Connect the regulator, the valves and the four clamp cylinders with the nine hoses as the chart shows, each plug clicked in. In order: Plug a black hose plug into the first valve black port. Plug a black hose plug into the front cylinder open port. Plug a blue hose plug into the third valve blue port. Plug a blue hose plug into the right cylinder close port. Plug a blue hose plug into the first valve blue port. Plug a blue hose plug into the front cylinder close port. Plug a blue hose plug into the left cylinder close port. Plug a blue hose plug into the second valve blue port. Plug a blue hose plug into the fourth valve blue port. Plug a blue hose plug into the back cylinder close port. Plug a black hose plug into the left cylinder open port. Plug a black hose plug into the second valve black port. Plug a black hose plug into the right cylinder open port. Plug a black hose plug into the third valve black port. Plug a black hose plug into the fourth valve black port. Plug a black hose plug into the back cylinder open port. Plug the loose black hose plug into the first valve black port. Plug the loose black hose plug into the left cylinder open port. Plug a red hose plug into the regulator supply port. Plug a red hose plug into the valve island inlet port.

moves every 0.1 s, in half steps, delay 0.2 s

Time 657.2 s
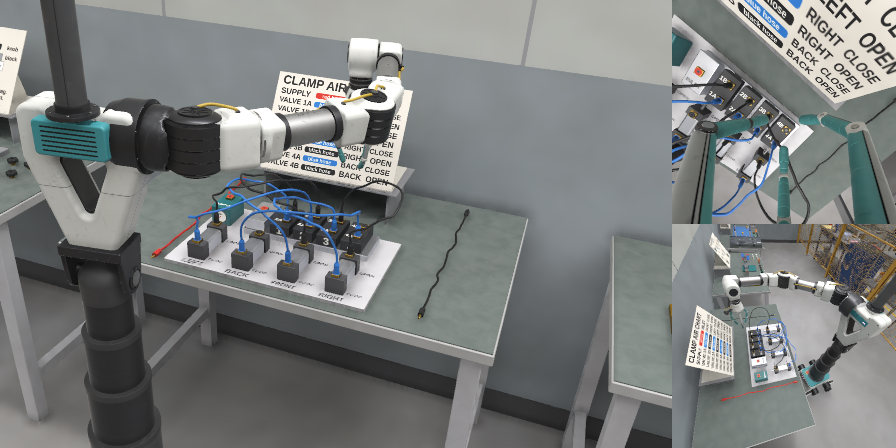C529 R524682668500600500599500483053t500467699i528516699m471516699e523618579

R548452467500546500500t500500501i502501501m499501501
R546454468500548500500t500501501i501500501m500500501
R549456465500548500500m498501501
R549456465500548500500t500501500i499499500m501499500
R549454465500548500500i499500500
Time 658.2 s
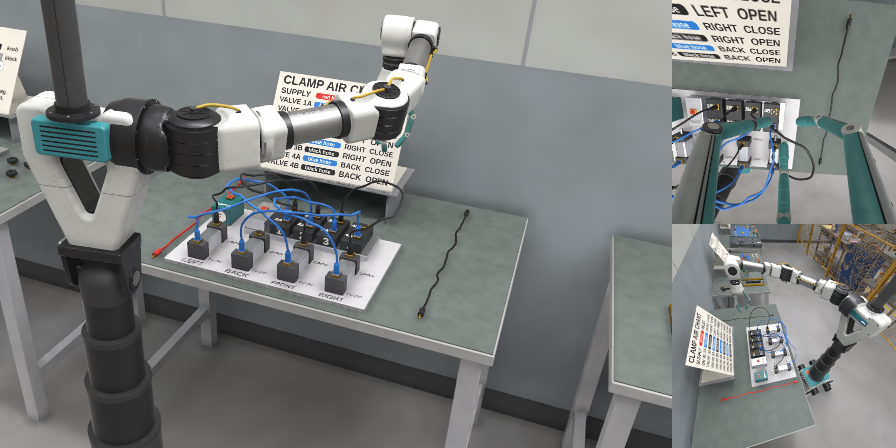C529 R545664656500600500568500427039t500474699i522513699m477513699e529611570

R536490453499548498500
R535498448500548500500i502501501m498501501e517498458
R531506446500546500500
R530508445500546500500t500501500i499499500m501499500
R527510447500548500500
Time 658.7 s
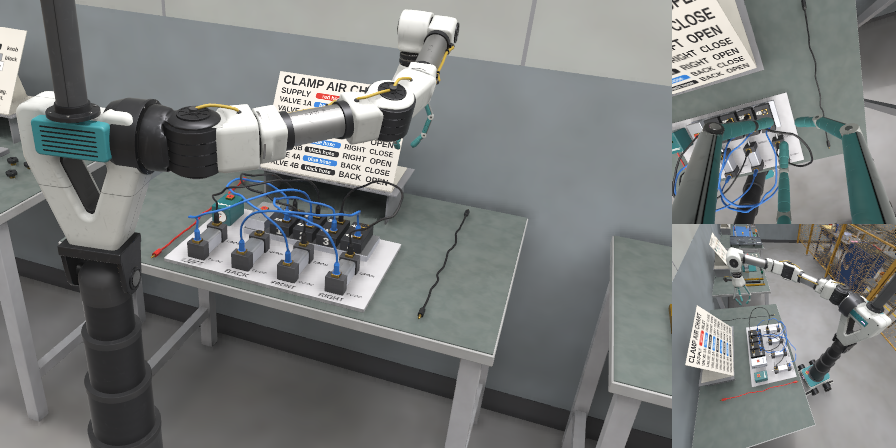C529 R554660648500600500539500408038t500475700i522513700m478513700e532610564

R526512446500548500500
R527514445500548500500
R529512443500548500500
R529510443500548500500
R529510443500548500500
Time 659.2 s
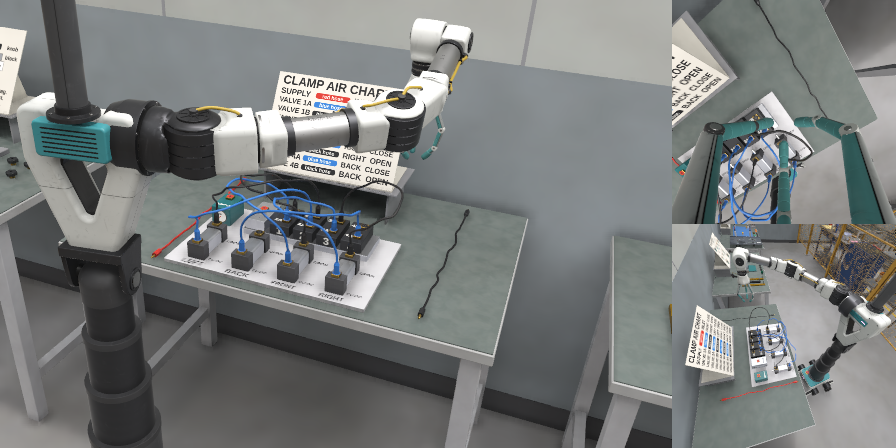C529 R560663637500600500506500400036t500476700i521512700m478512700e536611553

R529510443500548500500
R529512443500548500500t500501500i499499500m502499500
R529510443500548500500m501500500
R529510443500546500500m501500500
R529510443500546500500t500501500
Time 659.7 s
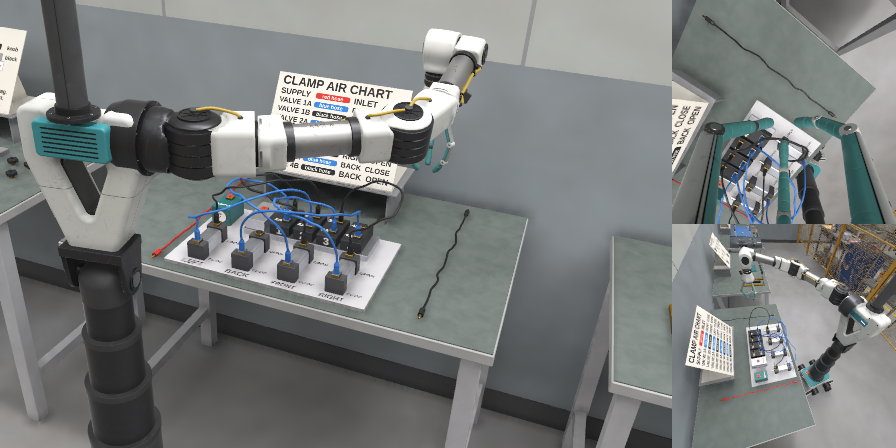C529 R567666626500600500472500404035t500476700i521512700m479512700e538613543

R526510443500548500500
R522514444500548500500
R514520445500548500500t500501500i498500500m501499500
R506532444499548498500i499500500
R501542440497548500500
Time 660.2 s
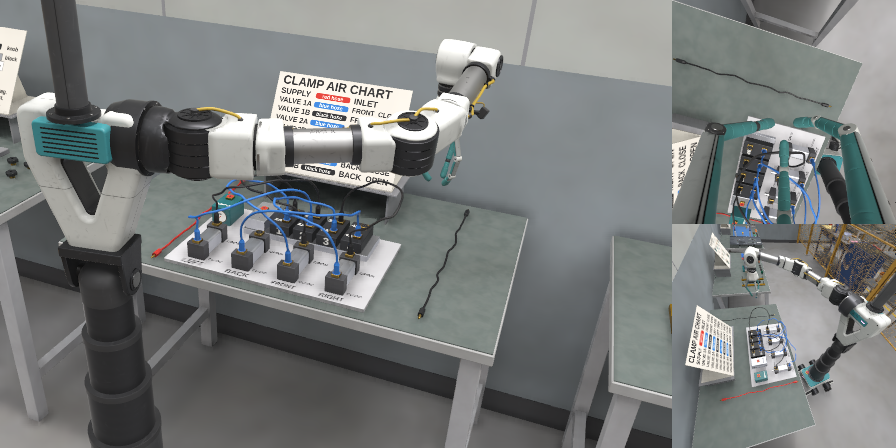C529 R573669615500600500441500419033t500477699i520511700m480512700e540614533

R494548438500548500500
R491552438500548500500
R487554439500548500500
R485554440500548500500
R483556441501546502500
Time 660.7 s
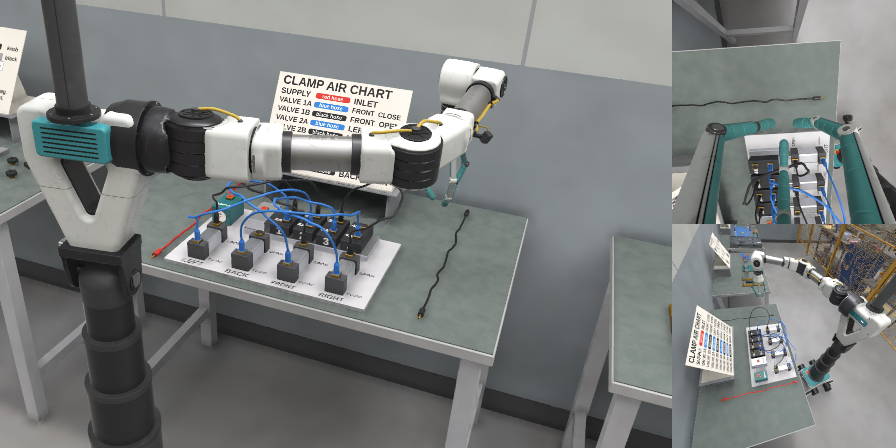C529 R574678603501600499418500443031t500478699i519511700m481511700e540615521

R483558441501546502500t500501500i499499500m501499500
R482560443501548502500m501500500
R482562443500548500500
R483562444500548500500
R485564443500546500500
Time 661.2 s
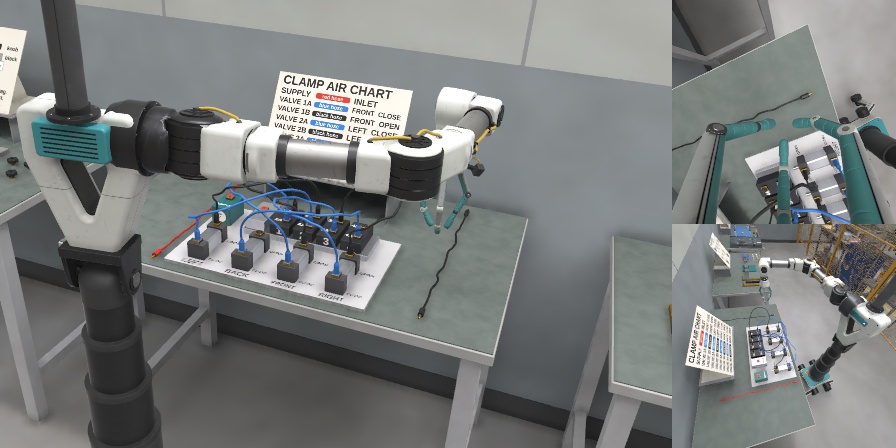C529 R572689592500600500404500471030t500479699i519511700m481511700e538615508

R483570447501546502500
R479580452501544502500
R474594462500540500500
R472602471500534500500
R476602480500528500500
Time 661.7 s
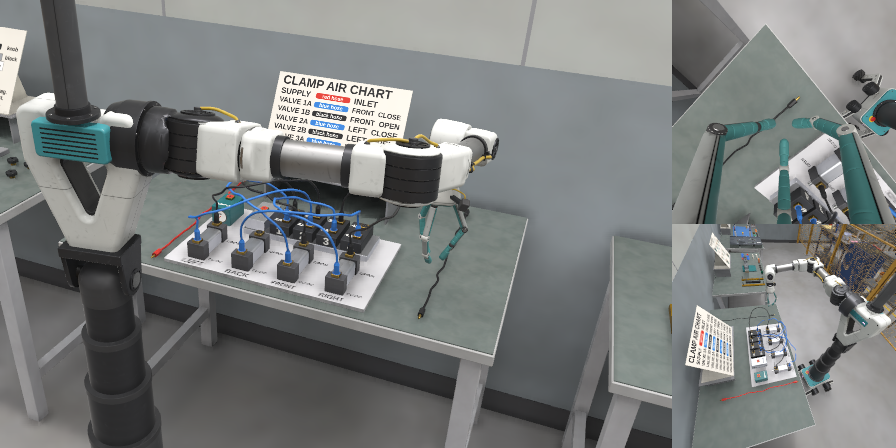C529 R569705581500600500400500507029t500479699i518510700m482511700e536613499

R480594485500520500500
R487576490
R491556492500506500500
R493532495
R496514498
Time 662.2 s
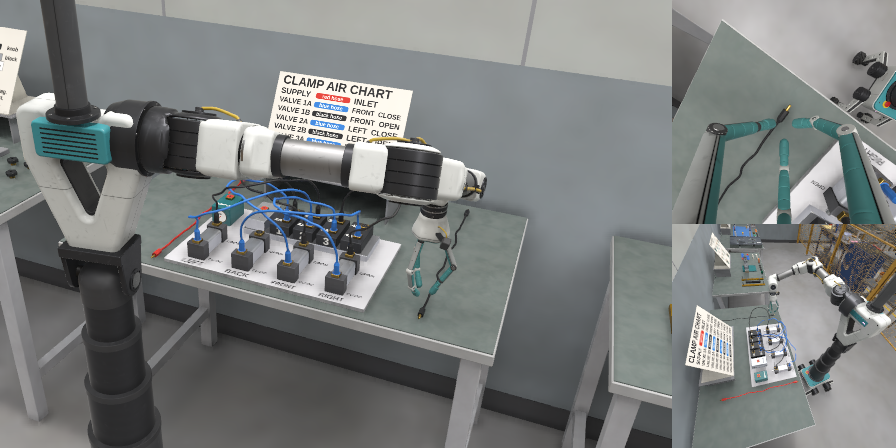C529 R565725576500600499403500526029t500479699i518510700m482511700e537614500

hold
hold
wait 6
R499504498
R500510497
R500522497500502500500
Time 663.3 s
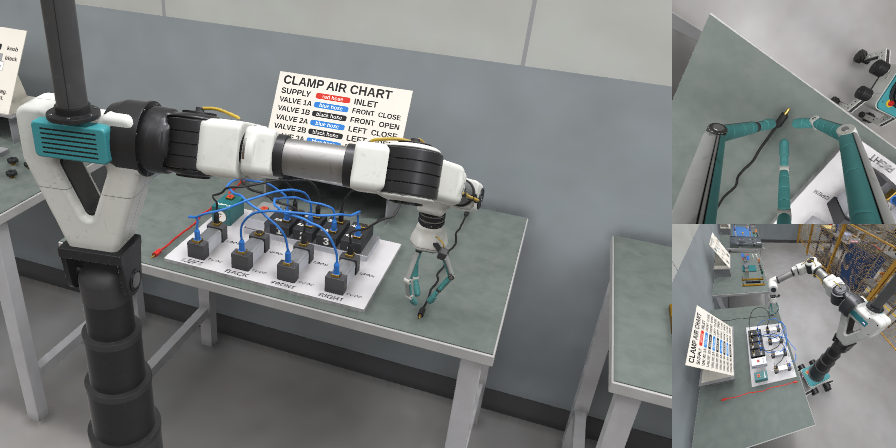C529 R564730576500600499404500527029t500479699i518510700m482511700e537614502

R499530496500504500500
R498534494
R498534494502504499500
R499530493
R499524496502504499500
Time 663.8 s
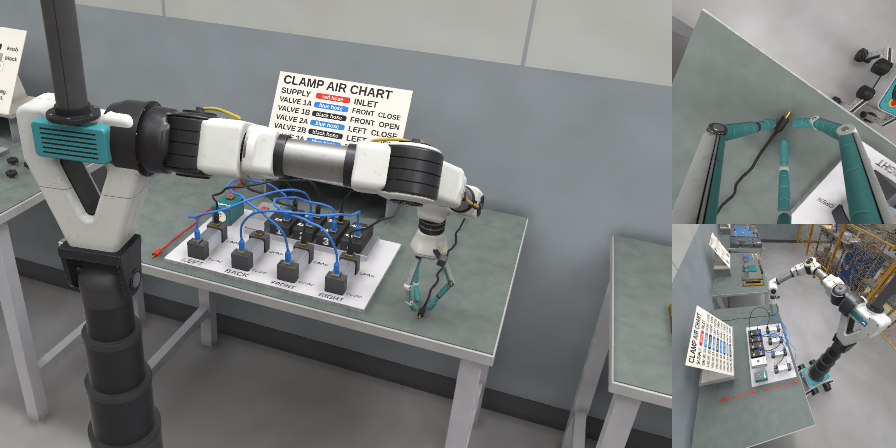C529 R565735576499600499404500529029t500479699i518510700m482511700e537615504

R499514496
hold
R497502497500500500500
Rt500503500i498499500m502498500
Rt500505498i493497498m506496498
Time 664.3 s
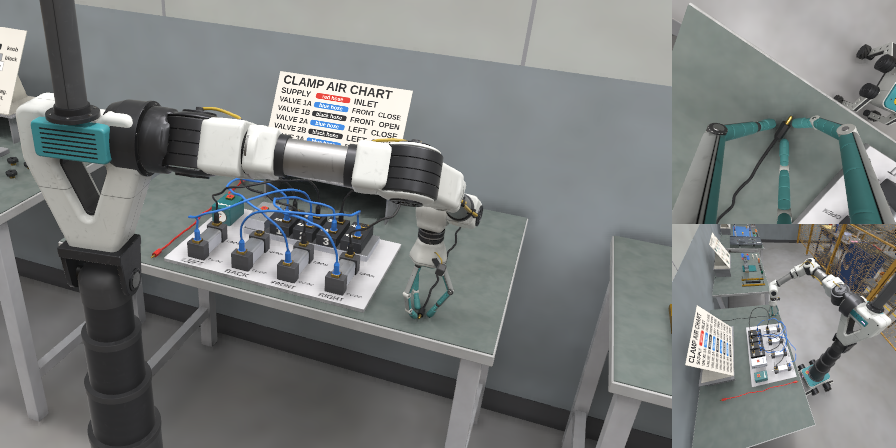C529 R565739575500600500405500531029t500479699i518510699m482511699e538616505

Rt500516495i480489493m520488493
Rt500524491i469482486m531482486
Rt500521492i477485489m521487490
Rt500524491i484484491m514486492
Rt500526490i483483490m516484491
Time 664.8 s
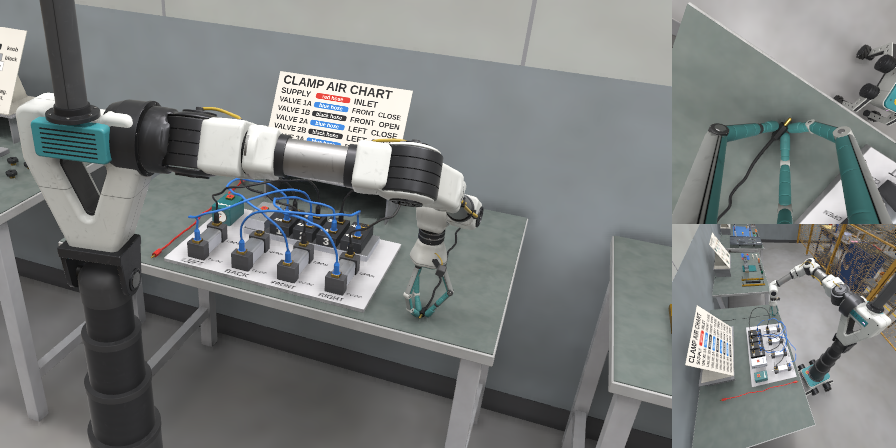C529 R565739575500600500405500531011t500485697i509508697m494506696e538616505

Ri482482489m516483490
Ri483481489m516482490
Rt500524490i483480489m515482490
hold
Rt500525490i484480489m514481490
hold
Ri485480490m513481491
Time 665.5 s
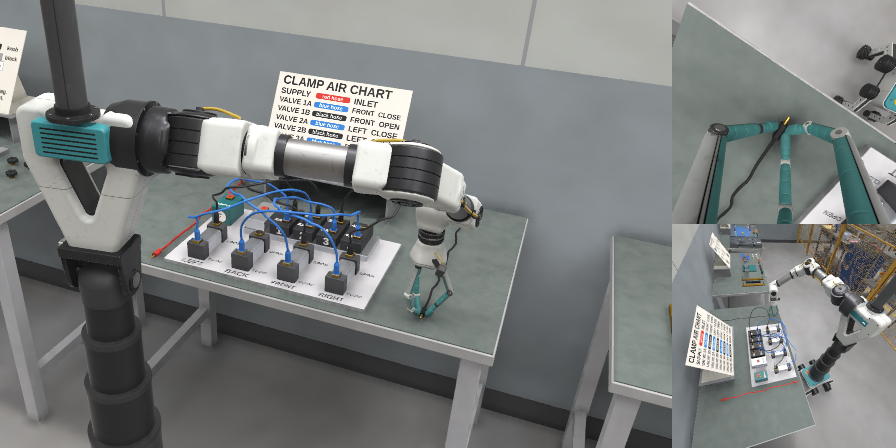C529 R565739575500600500405500530006t500485697i504505695m496505695e538616505

R497496493
R493494482i486479491
R487492464500498500500i487479491m512481492
R483492447500496500500e492490458
R479494430500492500500e486488444
R476496416500492500500t500527489i488479491m511481492
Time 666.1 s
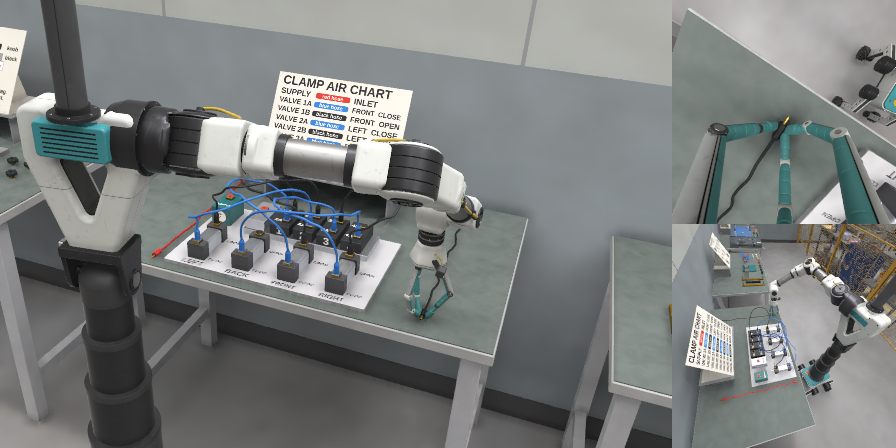C529 R565739573500600500405500530006t500484697i504504696m496504695e537615503

R473498409500490500500
R472500405500490500500i489479491m509481492
R473500403500490500500
R475498402501490502500i490479491m508481493
R474500408501490502500e471480441
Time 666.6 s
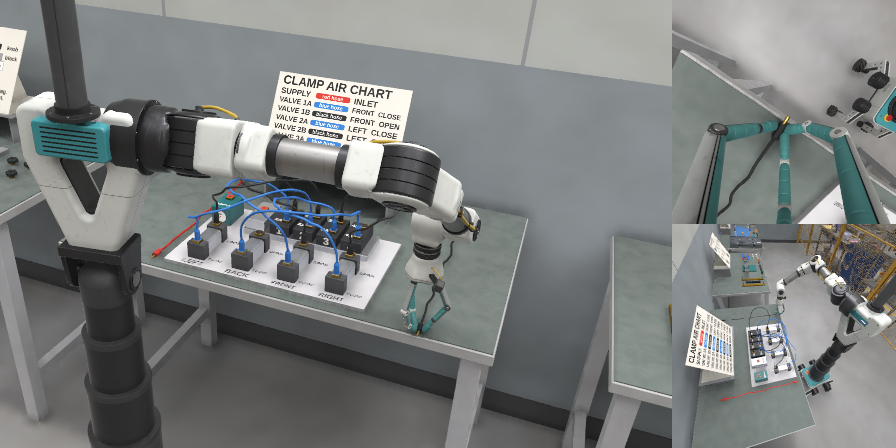C529 R560739557500600500403500524006t500483697i504504696m496504695e533611491

R475504415500488500500i491478492e472486446
R477512431500486500500i492478492m507481494
R484524449498486501500
R489534468498486501500
R495540484500486500500i493479493m505481494
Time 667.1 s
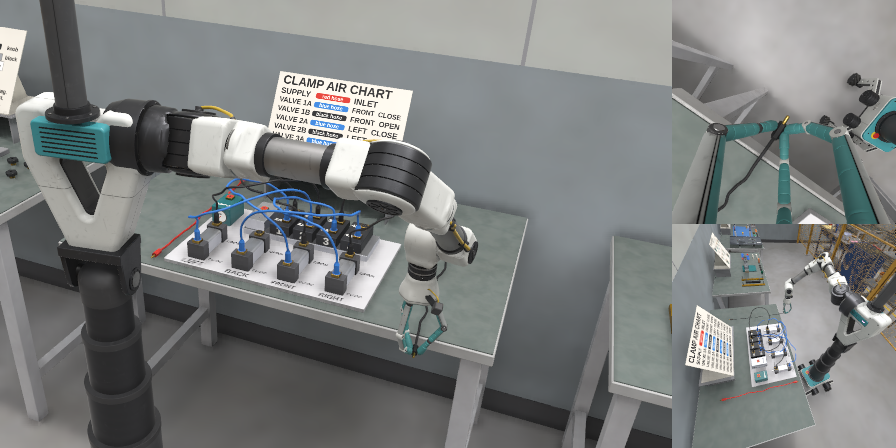C529 R556740538500600500401500517006t500483697i505503695m496503695e527606478

R496540495500486500500
R498540501500486500500
R499534506500490500500
R499526506499492498500
R498514504
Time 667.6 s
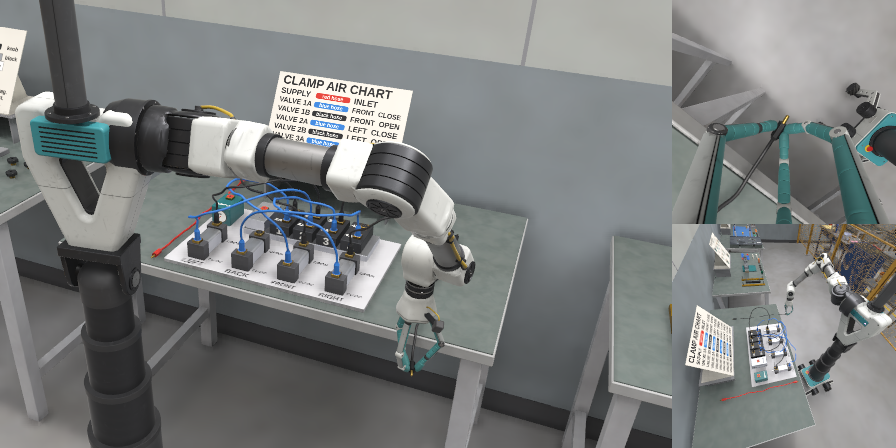C529 R555748534499600500400499507006t500483698i505503696m496503695e529608480

Rt500529488i492479492
hold
hold
hold
hold
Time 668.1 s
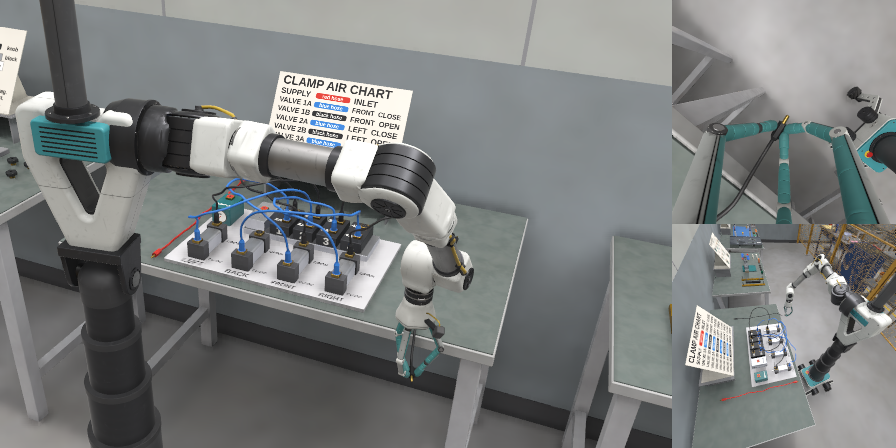C529 R555752534500600500400500503006t500483697i505503696m496503695e530609483

R497498503
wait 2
R497498503t500515495i495491497m504492498
Rt500499500i500500501m500500501
Ri501500500m499500500
Rt500499500i501500499m498500499
Rt500499500i502500499m498500499
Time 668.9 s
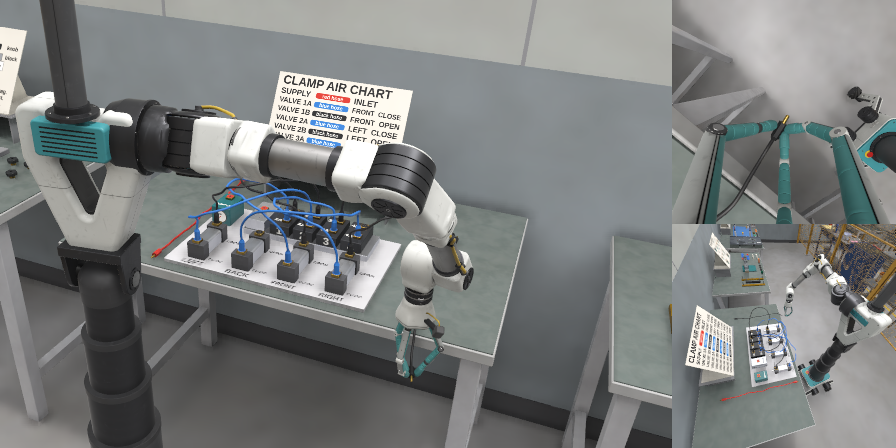C529 R555752535500600500400500503007t500482698i505504696m496503696e530610484

Rt500498500i502501500m498501500
Rt500494501i510506502m490505502
Rt500494501i511506503m488506503
Rt500496501i510506502m490506503
Rt500500501m495503502
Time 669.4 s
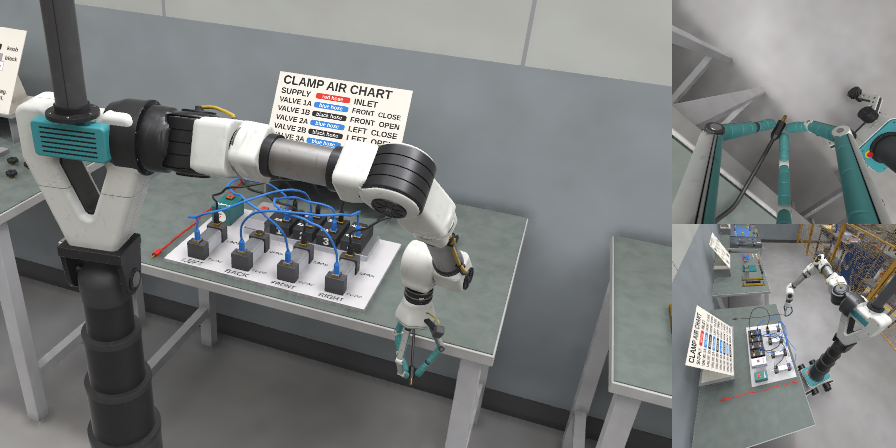C529 R555752535500600499400500503017t500477698i510506697m491506696e530610484

R498494501498498501500t500502501i503502501m497502501
R498490504494494505500
R502484509488486507500t500501500
R504478515479480509500
R505474516475474510500
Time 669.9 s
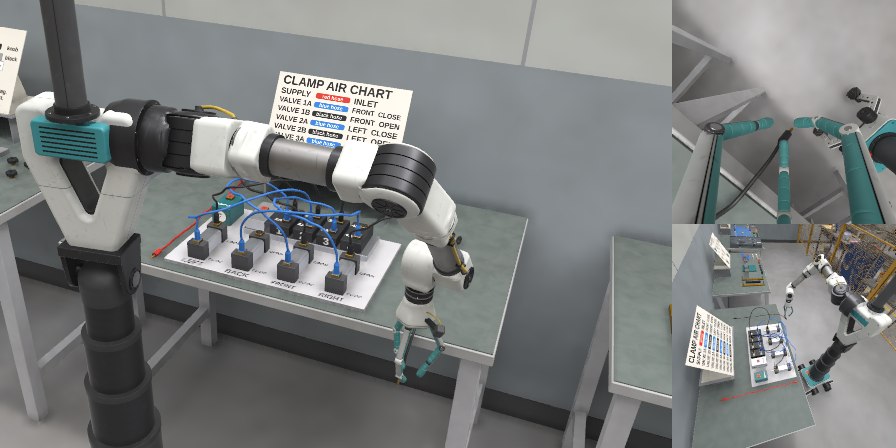C529 R555752535499600499400499502035t500475700i521512699m480512699e530610484

R506470521473472511500
R504470517473474511500
R501474514478478510500
R500482510485486507500
hold
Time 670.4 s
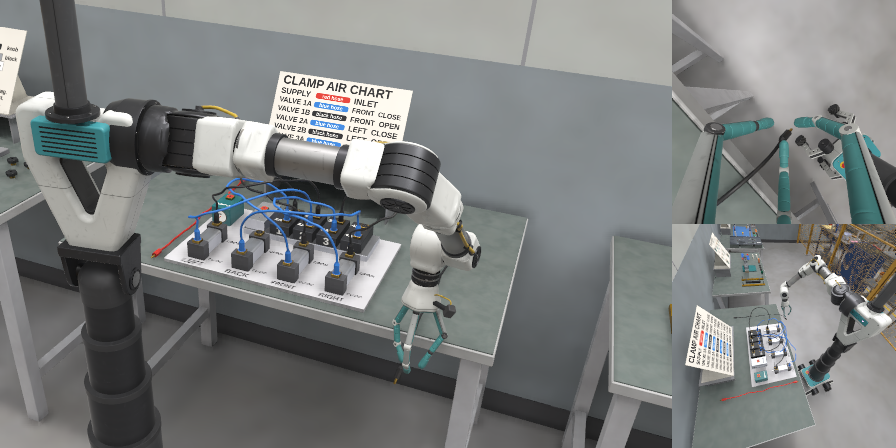C529 R556747537494599484401492488035t500476700i521512699m479512699e534612492

R498494501
hold
hold
hold
hold
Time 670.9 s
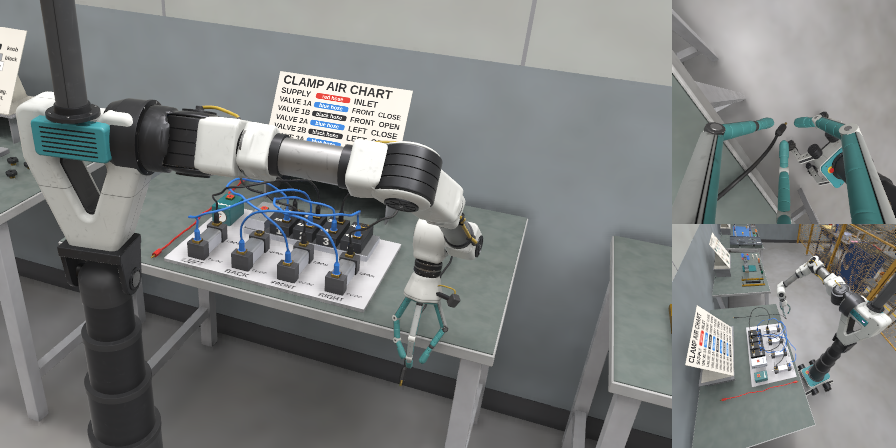C529 R557745538492597475403487481035t500476700i521512699m479512699e535613496

hold
R497498497
hold
hold
R496504501
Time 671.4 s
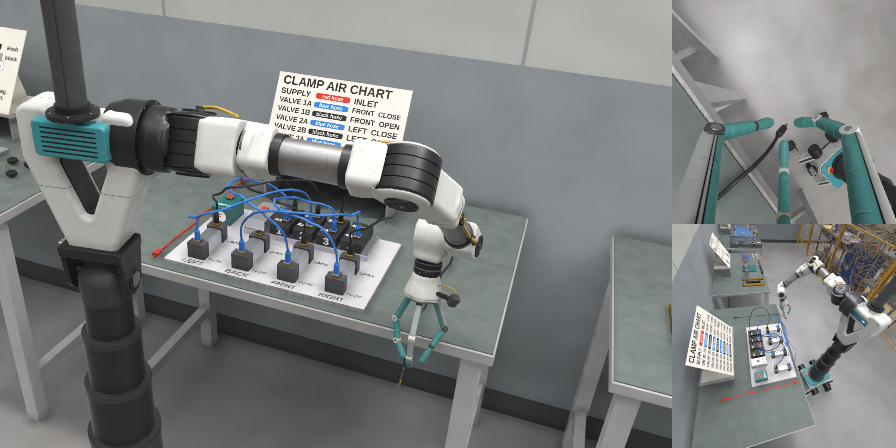C529 R557745538492597475403487481035t500476700i521512699m479512699e535613496

R495510504501500502500t500501500
R492520509503502503500t500505499i494496499m505497499
R492526512504504505500t500502500i498499500m501499500
R490530516507504505500t500504499i496497499m504497499
R490530516505504503500t500508498i491495497m510494497
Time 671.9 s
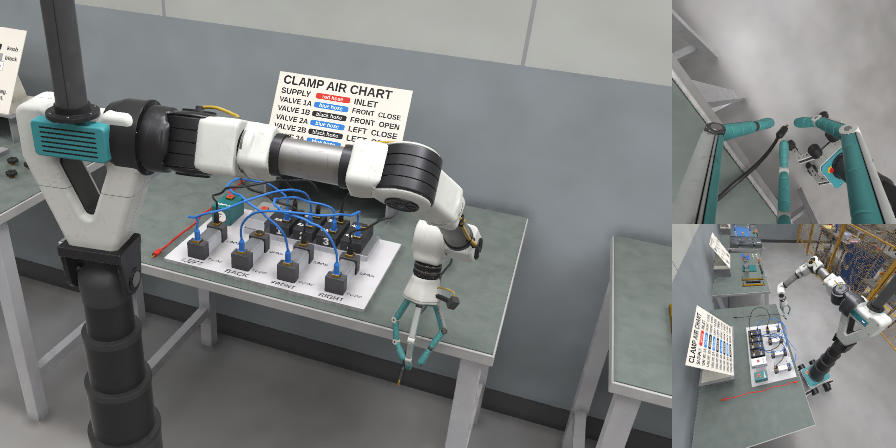C529 R556746538491597476403486481035t500476700i521512699m479512699e536614497

R491524515504504502500t500501500i499500500m501500500
R493518511t500504499i494496499m506497499
R493512508t500498501i503502502m497502502
R494506505501500502500t500502500i497498500m503498500
Rt500498502i504502502m496502502
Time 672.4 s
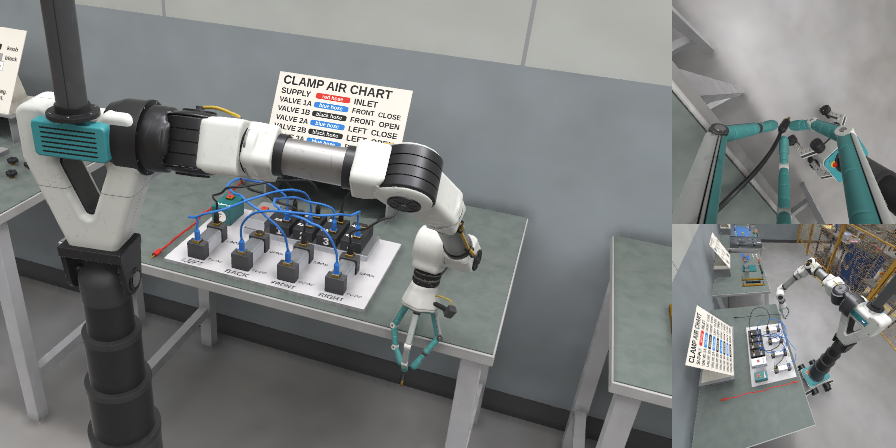C529 R555753542488597479403484483019t500483698i513508698m487508698e537616501

hold
R497498500i503502501m497502501
hold
hold
Rt500504500i497498500m503498500
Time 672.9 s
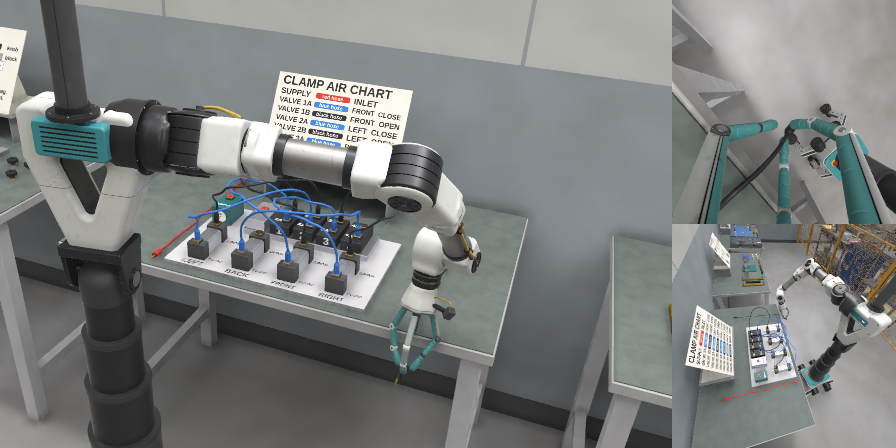C529 R554754542487597479403483483022t500482700i515509700m485509700e537617502

Rt500506500i495497500m505497500
Rt500506500i495497500
Rt500506500i495497500m505497500
Rt500506500i495497500m505497500
Rt500506500i495497500m505497500
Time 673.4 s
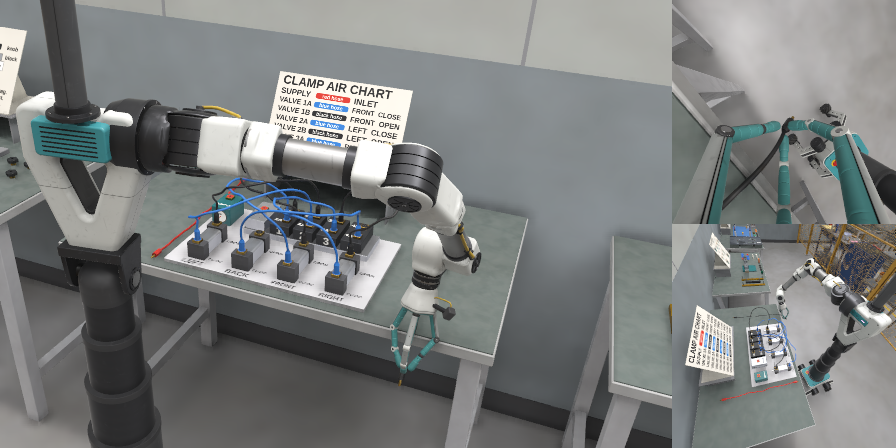C529 R554754542487597479403483483012t500488700i511506700m489507700e537617502

Rt500501499i499500499m502499499
Rt500510496i489494495m512493495
hold
Ri489494496
hold
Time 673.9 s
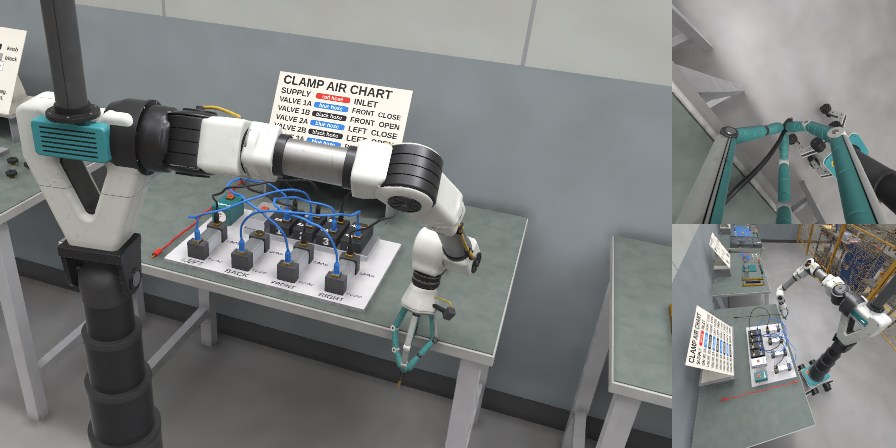C529 R554754542487597479403483483005t500493700i507504699m491505700e537617502

hold
R497484497
R497468493
R494446487e490488459
R492428481
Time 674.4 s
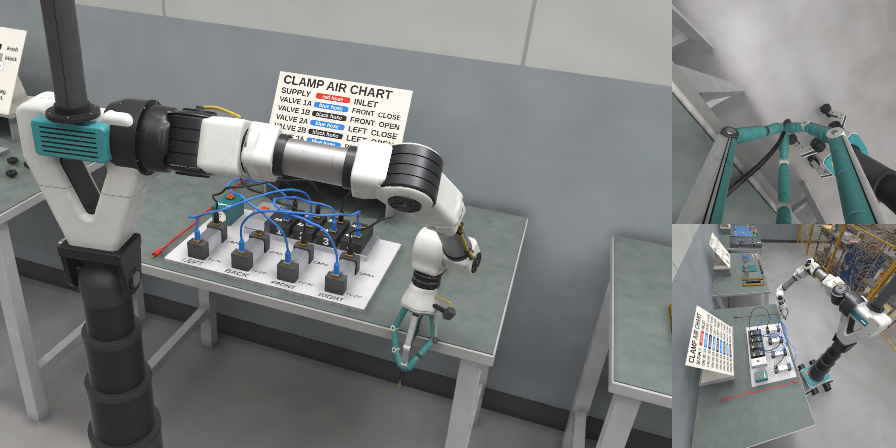C529 R554754542487597479403483483003t500493700i506503699m491505700e537617502

R494414479
R498406481502498499500
R499398480503492495500
R499390480507486492500e463466422
R500382477511478488500e452462412
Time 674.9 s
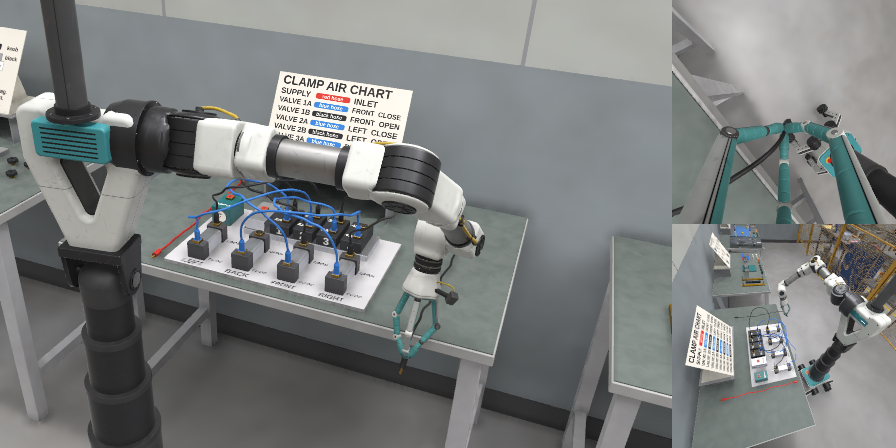C529 R554742539487597480403484483003t500493700i506503699m491505700e534612491

R501378479514472486500e445462410
R504376476515468483500e439460408
R507374477516468482500e433462410
R506372479516468482500e429466416
R506372482516468482500e430472426
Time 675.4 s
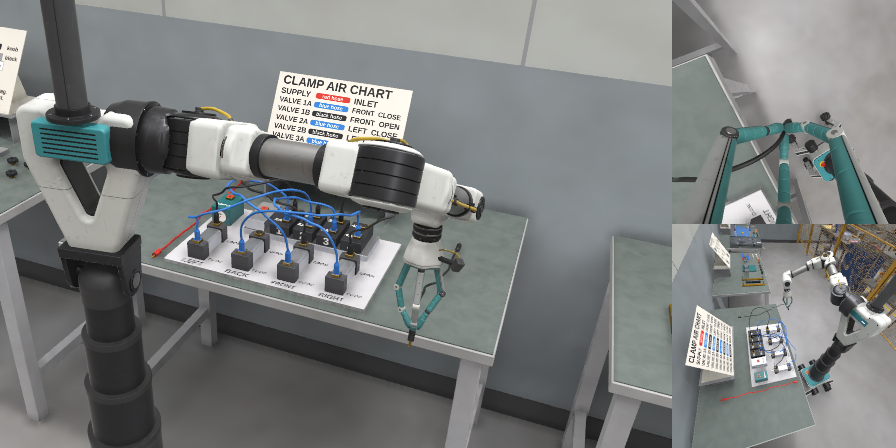C529 R556717535499599487406494467003t500493700i506503699m491505700e523603473

R504376486513468484500e437476438
R502380490510470487500e445480452
R501390494504472489500e461482467
R500396497499472493500e474484480
R500400500496472495500
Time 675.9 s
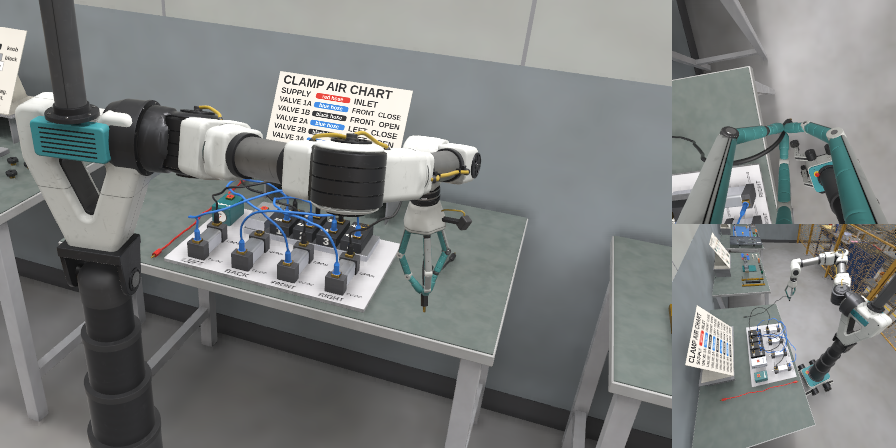C529 R558692532513599498416510447003t500493700i505503699m491505700e509596457

R501400502495474497500
R500400500495474497500
R497398500495474494500
R494398499495474494500e490484498
R496398501495474494500
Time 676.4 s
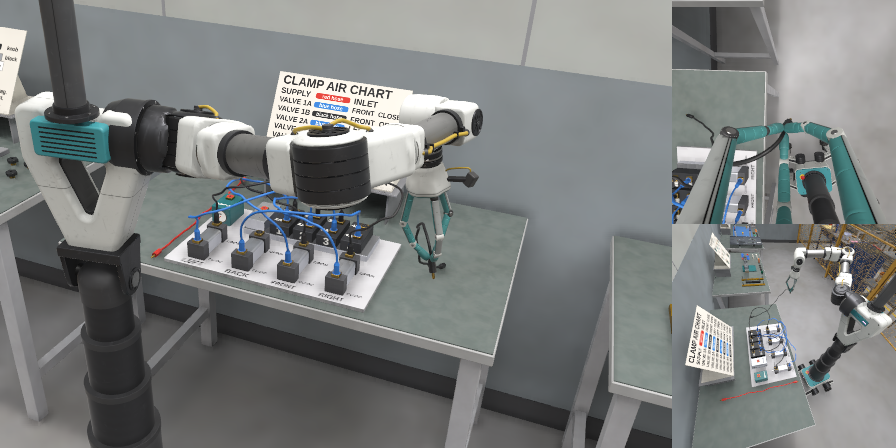C529 R559673532517599500427512433003t500493700i505503699m491505700e504591454

R496398498495474497500
R497400497495474497500
R497402500495474497500
R494404502495474494500
R495404504495472494500
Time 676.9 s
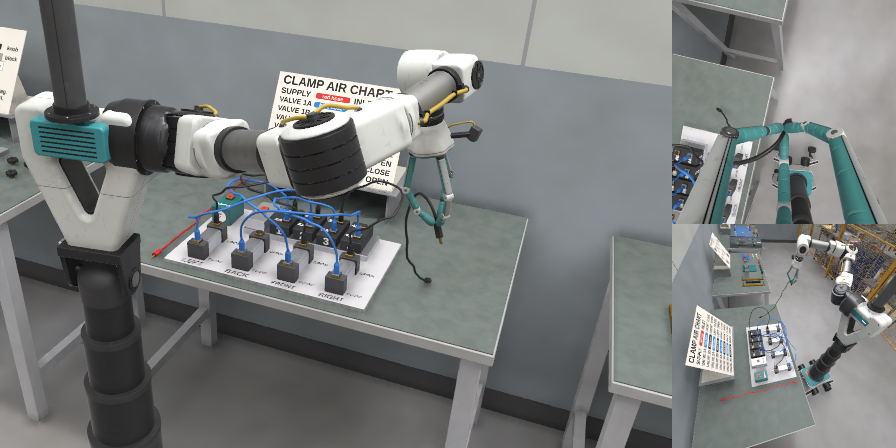C529 R559650531521598500443512419003t500493700i505503699m491505700e501587453

R497404503495474494500e503484510
R498404501495474497500
R501408502495474497500
R501422502495478497500
R501438502496482495500
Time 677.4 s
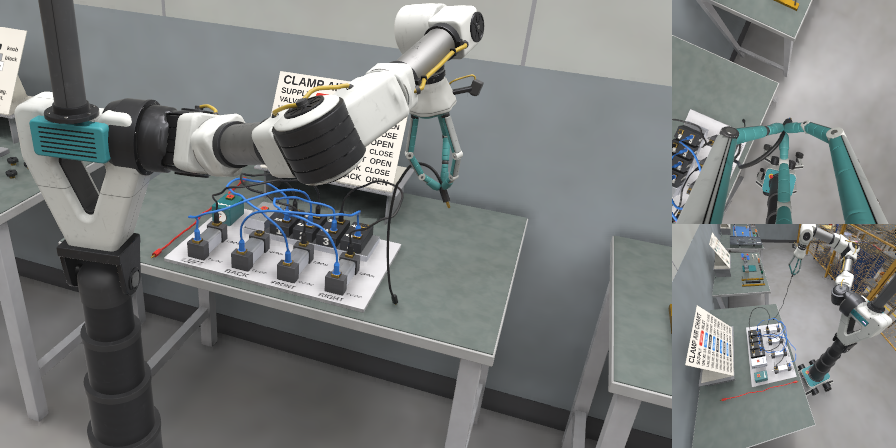C529 R559631531524597501459511409003t500493700i505503699m491505700e500582454

R498460501
hold
R498492501500498500500
hold
hold
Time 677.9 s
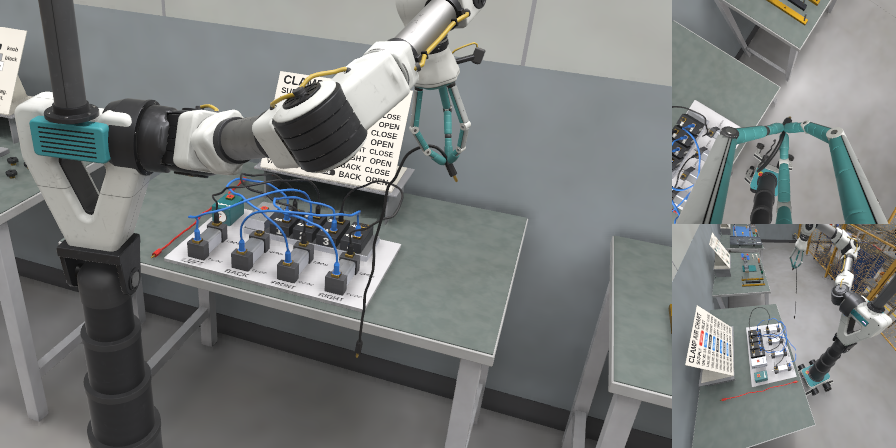C529 R560619531526596501471509405003t500493700i505503699m491505700e500578456

hold
hold
hold
R497498505
hold
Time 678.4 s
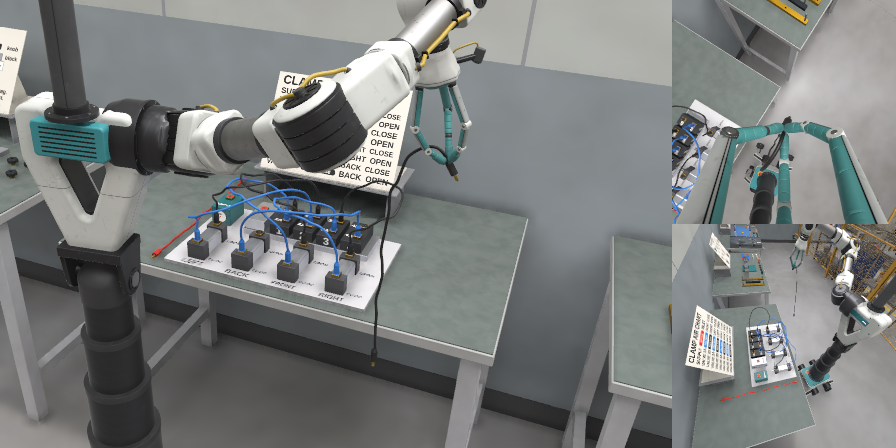C529 R560619531526596502471509405003t500493700i505503699m491505700e500579456

hold
hold
hold
hold
hold
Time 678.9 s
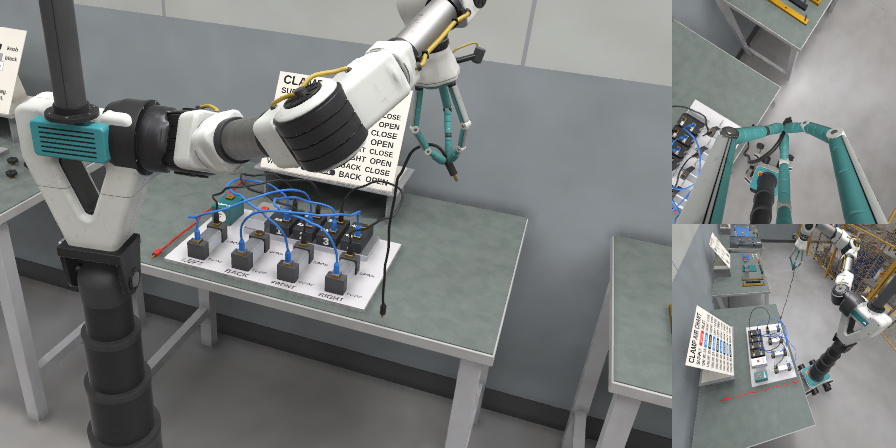C529 R560619531526596502471509405003t500493700i505503699m491505700e500578456

hold
hold
hold
hold
hold
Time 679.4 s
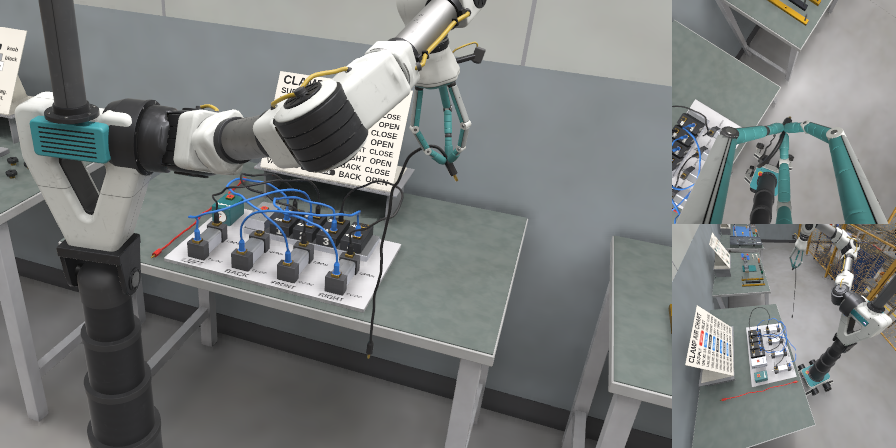C529 R560619531526596502471509405003t500493700i505503699m491505700e500578456

hold
hold
hold
hold
hold
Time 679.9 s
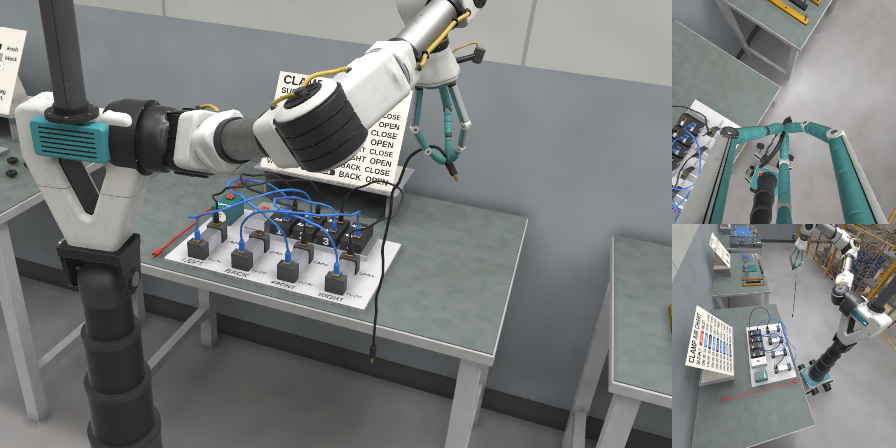C529 R560619531526596502471509405003t500493700i505503699m491506700e500578456

hold
hold
hold
hold
hold
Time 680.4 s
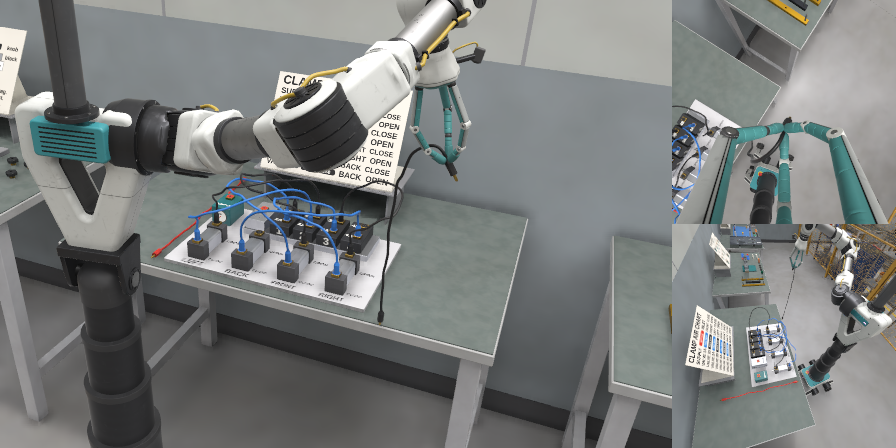C529 R560619531526596502471509405003t500493700i505503699m491506700e500578456

hold
hold
hold
hold
hold
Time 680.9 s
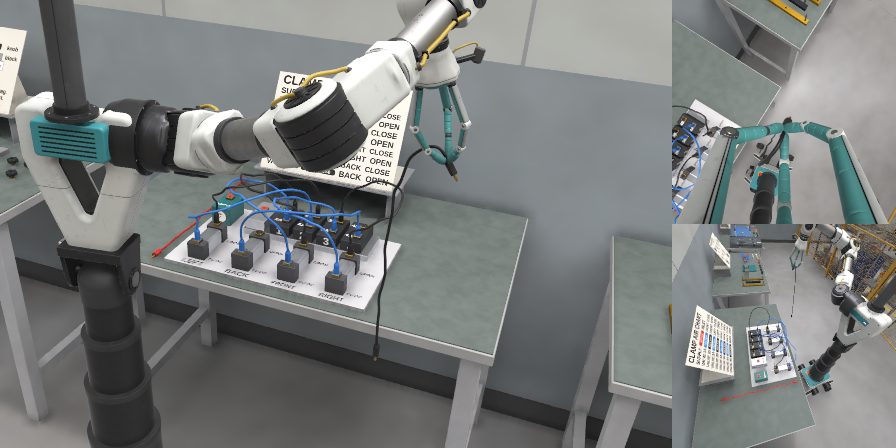C529 R560619531526596502471509405003t500493700i505503699m491506700e500578456

hold
hold
hold
hold
hold
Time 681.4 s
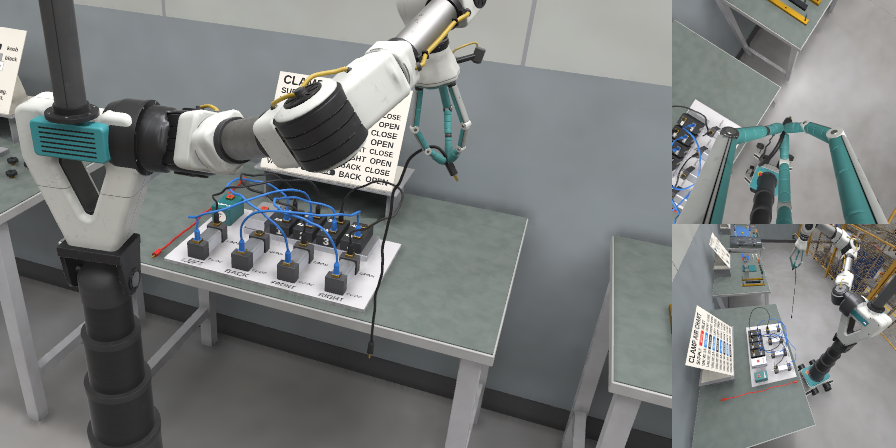C529 R560619531526596502471509405003t500493700i505503699m491506700e500578456

hold
hold
hold
hold
hold
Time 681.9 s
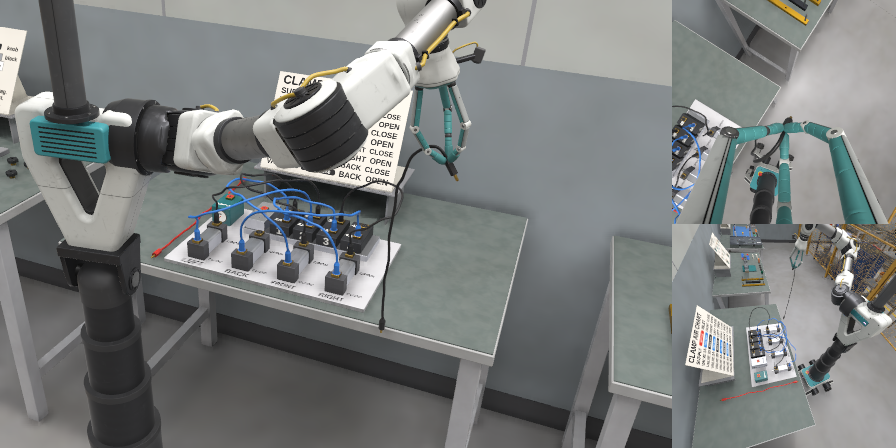C529 R560619531526596502471509405003t500493700i505503699m491506700e500578456

hold
hold
hold
hold
hold
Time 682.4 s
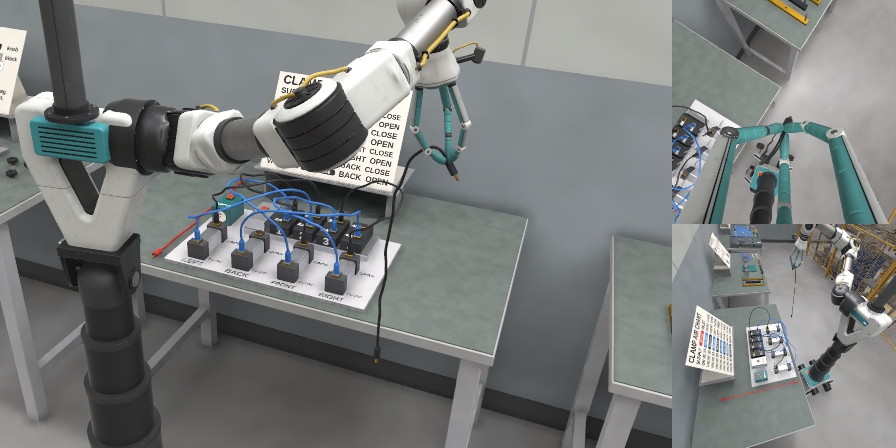C529 R560619531526596502471509405003t500493700i505503699m491506700e500578456

hold
hold
hold
hold
hold
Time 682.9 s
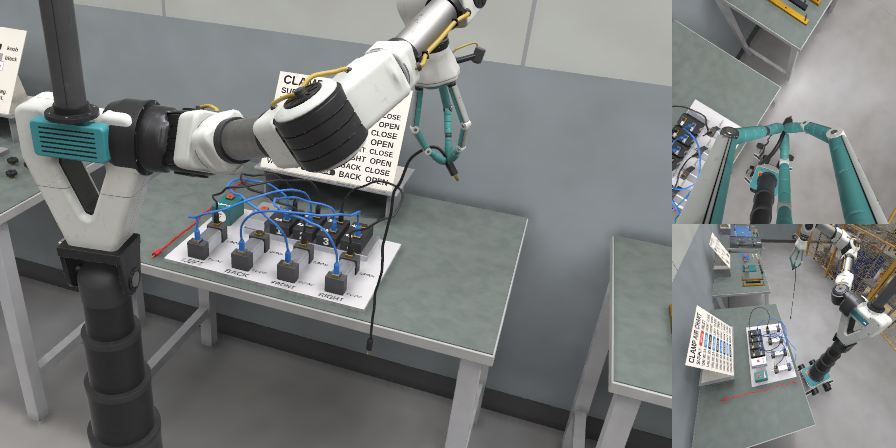C529 R560619531526596502471509405003t500493700i505503699m491506700e500578456

hold
hold
hold
hold
hold
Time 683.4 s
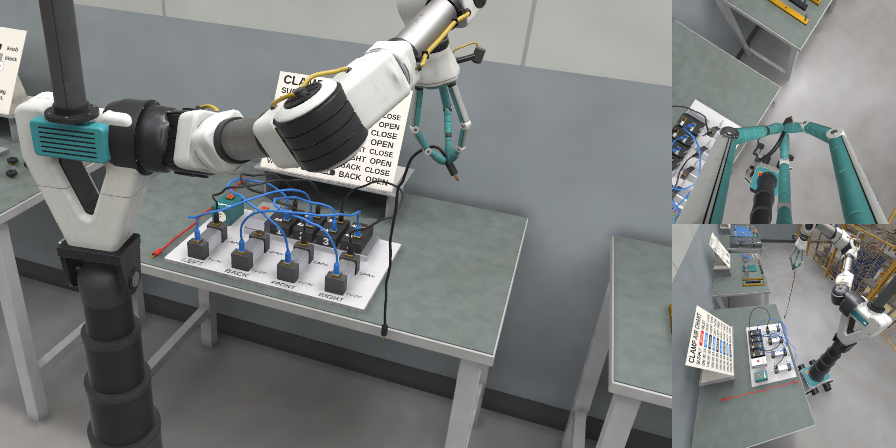C529 R560619531526596502471509405003t500493700i505503699m491506700e500578456

hold
hold
hold
hold
hold
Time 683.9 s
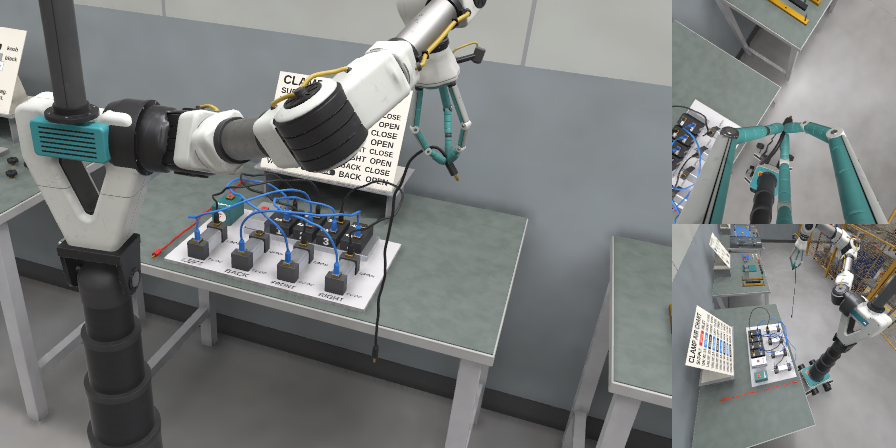C529 R560619531526596502471509405003t500493700i505503699m492506700e500578456

hold
hold
hold
hold
hold
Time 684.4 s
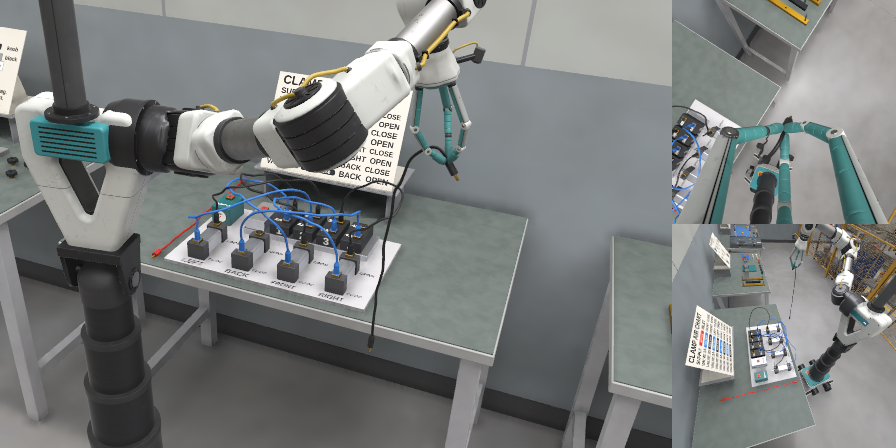C529 R560619531526596502471509405002t500493700i505503699m492506700e500578456

hold
hold
hold
hold
hold
